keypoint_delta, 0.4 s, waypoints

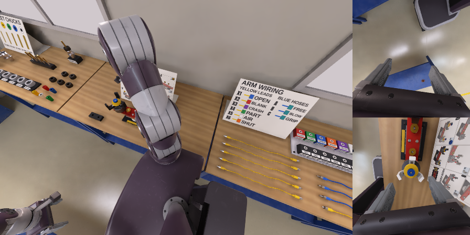R -186 562 418, 0 100 1, 10 -1 100, 80. L -496 678 -86, 0 100 0, 60 0 -80, 89. Base. Head -69 61. Camera 824, 0 87 49, 100 0 0

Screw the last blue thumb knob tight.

R493478503574499519430501477 L500500500502500502500499500 B500500500
